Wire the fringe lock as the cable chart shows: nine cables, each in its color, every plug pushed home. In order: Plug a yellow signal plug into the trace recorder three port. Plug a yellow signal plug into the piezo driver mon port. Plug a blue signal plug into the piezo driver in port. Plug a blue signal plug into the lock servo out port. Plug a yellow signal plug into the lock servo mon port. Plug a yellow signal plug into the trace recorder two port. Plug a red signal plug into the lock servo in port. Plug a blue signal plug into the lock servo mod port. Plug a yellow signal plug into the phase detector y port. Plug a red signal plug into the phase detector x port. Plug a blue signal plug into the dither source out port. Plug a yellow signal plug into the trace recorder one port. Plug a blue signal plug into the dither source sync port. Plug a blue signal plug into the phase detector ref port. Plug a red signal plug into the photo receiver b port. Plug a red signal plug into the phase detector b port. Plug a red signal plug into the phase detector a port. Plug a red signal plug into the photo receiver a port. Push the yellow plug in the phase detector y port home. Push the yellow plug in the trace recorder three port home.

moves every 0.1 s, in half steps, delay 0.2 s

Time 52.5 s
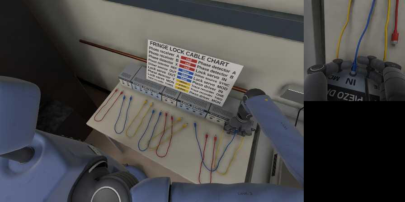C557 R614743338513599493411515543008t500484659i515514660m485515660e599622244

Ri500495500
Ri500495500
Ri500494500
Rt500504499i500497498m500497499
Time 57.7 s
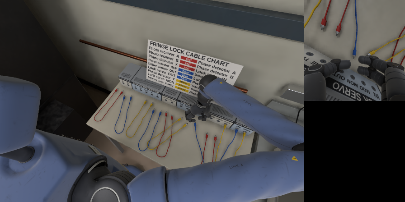C557 R555734360499600500400499499016t500480659i515519660m485519660e597612269

R495536482500502500500
R497544478
R501540483
R499540491e503520498
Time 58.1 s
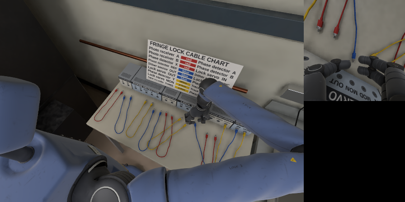C557 R554739358499600500400499499016t500480659i515519660m485519660e598614268

R496538498e502516506
R494530499
R497518499
R497508499
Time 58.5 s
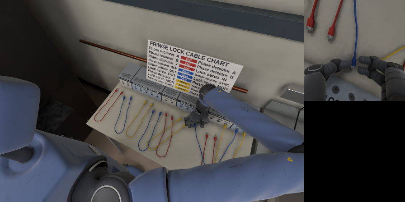C557 R554748356499600500400499500016t500480659i515519660m485519660e598618268

R497504499
hold
hold
Rt500504500i500496500m500496500
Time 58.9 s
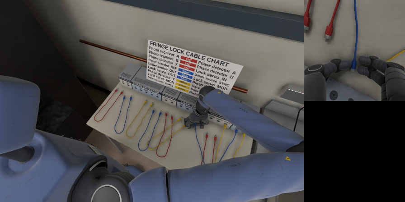C557 R554751356499600500400499499016t500480659i515519660m485519660e598620269

Rt500505500i500495500
Ri500495500m500495500
Rt500504500i500495500m500495500
Rt500498500i500495500m500501500
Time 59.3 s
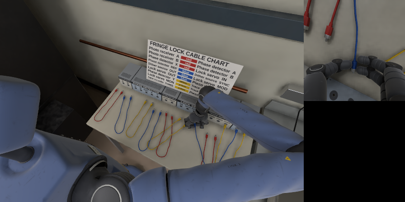C557 R554751357499600500400499499009t500483659i515515660m485516660e598620269

R499498498t500499500i500499500m500499500
R499498498t500505497i500496498m500495498
Rt500504498i500498499m500496499
Rt500504498i500498499
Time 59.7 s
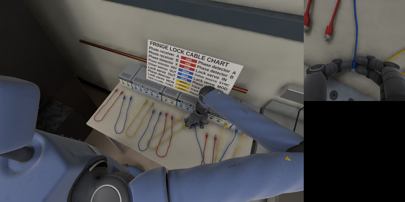C557 R555751356499600500400499499008t500483659i515512660m485515660e598620269

hold
hold
hold
hold
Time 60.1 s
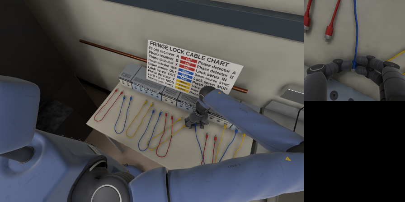C557 R555751356499600500400499499006t500484658i515512660m485514660e598620269

hold
R498498497
hold
hold
hold
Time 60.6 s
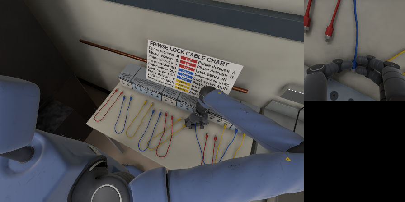C557 R555751356499600500400499499006t500484658i515512660m485514660e598620268

Rt500502499i500499499
Rt500500499i500502499m500501499
Rt500497500i500505500m500504500
Rt500496500i500506500m500505500
Rt500496501
hold
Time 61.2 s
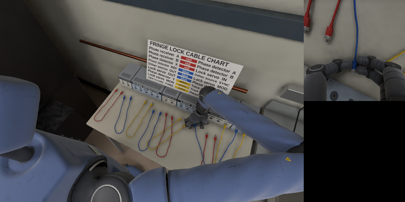C557 R555751356499600500400499499010t500483658i515515660m485516660e598620268

Rt500499500
hold
R497494499
R497488499
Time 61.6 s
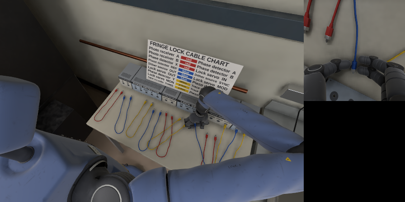C557 R555751356499600500400499499016t500480659i515518660m485519660e598620268

R496480501
R496472501
R497456507
R499436517e495470503
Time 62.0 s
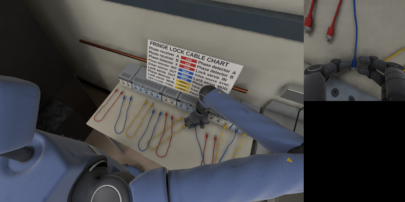C557 R554748356499600500400499500016t500480658i515518660m485519660e598619268

R498432523e494466506
R498440523e496472505
R500460514
hold
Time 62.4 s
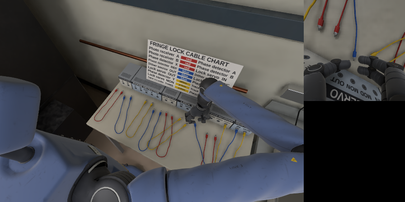C557 R555736360499600500400499499016t500480658i515518660m485519660e598614268

R497496499
hold
hold
R496520483500498500500
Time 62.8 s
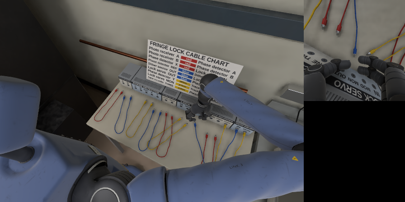C557 R555733361499600500400499500016t500480658i515518660m485519660e597611269

R496542469
R495552467500498500500
R494550477
R494546487e503522498
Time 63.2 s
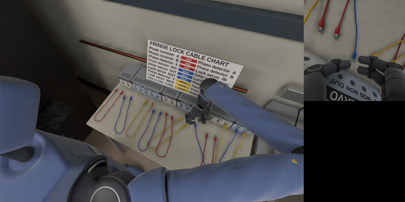C557 R555739357499600500400499499016t500480658i515518660m485519660e598614267

R497538495
R497526499
R497518499
R497512499
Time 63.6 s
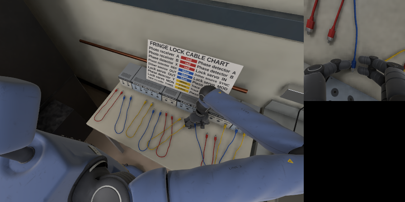C557 R554749355499600499400499498016t500480658i515518660m485519660e598619267

R497506499
hold
Rt500504500i500496500m500496500
R496500501t500505500
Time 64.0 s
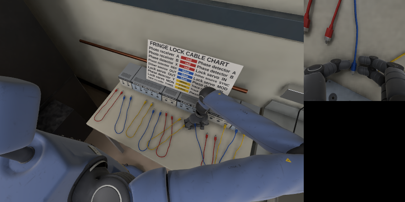C557 R554751355499600500400499498016t500480658i515518660m485519660e598621268

Ri500496500m500495500
Rt500503501i500496501m500496501
Rt500498501i500496501m500501501
Ri500495500
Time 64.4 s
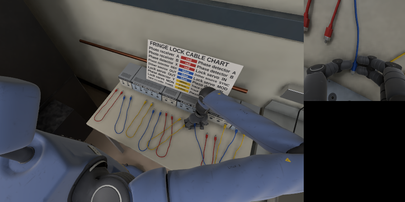C557 R554751355499600500400499498008t500484658i515515660m485515660e598621268

Rt500498500i500494500m500502500
Ri500495500
Rt500503499i500498499m500498499
Rt500509496i500495497m500492497
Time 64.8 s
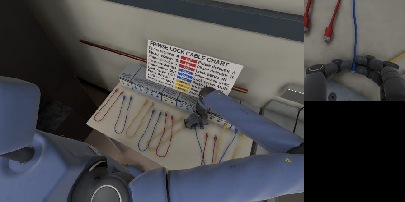C557 R554751355499600500400499498008t500482659i515510660m485516660e598621268

Rt500515492i500490494m500488494
Rt500516491i500488493m500487493
hold
R497496499m500487494
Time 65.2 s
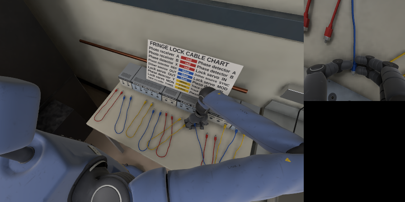C557 R554751355499600500400499498004t500485657i515510660m485514659e598621268

R499492498
R498478501t500512493i500489494m500489494
R498464504t500510495i500491495m500490495
R501458509500504500500
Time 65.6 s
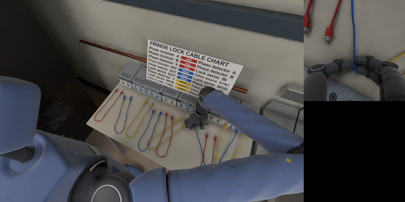C557 R554751355499600500400499498003t500486657i515510660m485514660e598621268

R508460516500512500500e499482498
R509472518500520500500e497488507
R508484516500528500500e497494509
R510494515500532500500e498506508
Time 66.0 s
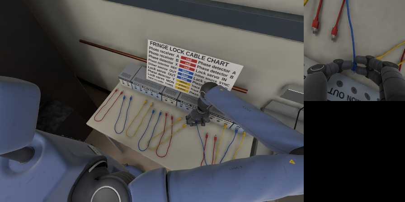C557 R556743358498600500400498504003t500486658i515510660m485513659e598617267

R510498515500534500500t500512493i500489494m500490495e501508504
R510500515500532500500t500513492i500488493m500489494
R510498515499526498500t500515491i500487493m500487494
R506496513501520497500
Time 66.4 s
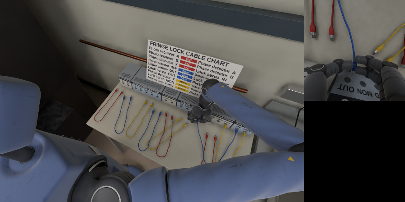C557 R558742361498600500404498528002t500486658i515509660m485513659e598616269

R503498508502512499500t500513493i500489494m500489495
R501498502500506500500t500511494i500490495m500490495
hold
hold
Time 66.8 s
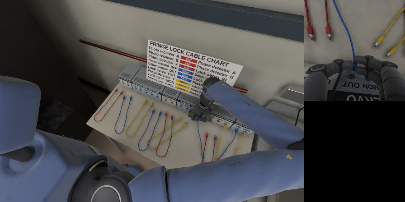C557 R560742364499600501408499540002t500486658i515509660m485513660e598617270

R497498499502500499500
R499498503503500498500
R502498506505500497500
R503498508
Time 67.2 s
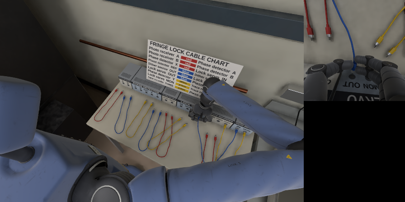C557 R560742364499600501409499541002t500486658i515509660m485513660e598617270

R504498509
R503496512
R504496517t500513493i500489494m500489495
R506494520t500514491i500488493m500488494
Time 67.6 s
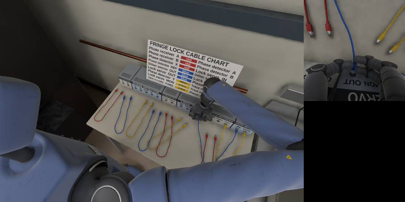C557 R562742366500600503409499541002t500486658i515508660m485513660e598618270

R508494523t500516490i500487492m500487493
Ri500486492m500486493
hold
hold
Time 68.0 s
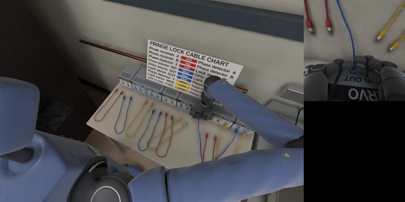C557 R563742368500600502409499541002t500486659i515508660m485512660e597618272

R501496509i500487493m500487493
R498494504t500510493i500494495m500493495
R498494504t500500498i500504498m500501498
R498492504t500494500i500510500m500506500
R497482502i500510500m500507500
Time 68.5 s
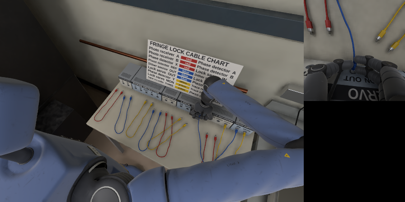C557 R562742368500600503409499541002t500486659i515508660m485512660e597618272

R492472496t500494501m500507501
R483458489t500498500i500503500
R472450483e500480486
R456464481500506500500t500501500m500499500e498484497
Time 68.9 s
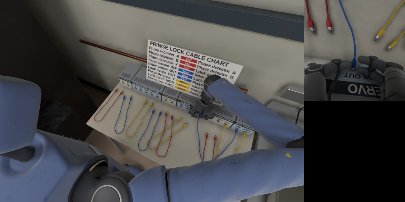C557 R562740368501600503409499541015t500480659i515518660m485518660e598617271

R446484481498514501500e499496503
R449496481497524502500e498504511
R457498486497530502500e500502507
R459498486498530501500
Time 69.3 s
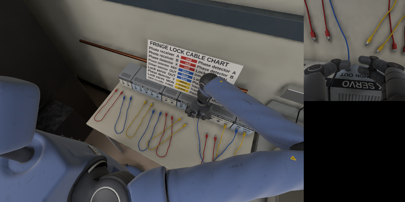C557 R554733364501600503411499545017t500480659i515519660m485519660e597613270

R461498485498530501500
R462500487499530503500
R465502487499526503500
R472500490498520501500
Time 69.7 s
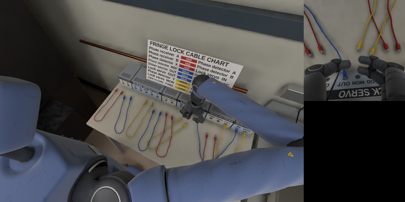C557 R546733361500600502423499564016t500480659i515519660m485519660e597613272

R480498492498514501500
R488496496
R493496497500502500500
hold
